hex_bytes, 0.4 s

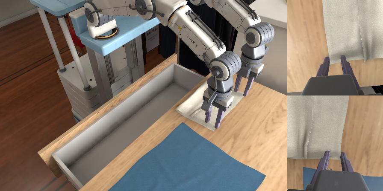R 193 639 496, 0 100 0, 73 0 -69, 27. L 334 640 643, 0 100 0, -72 0 70, 27. Camera 842, -5 70 71, 100 7 0

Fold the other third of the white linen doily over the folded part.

7F87D3844800800800D9A80A82E836800800800DFB
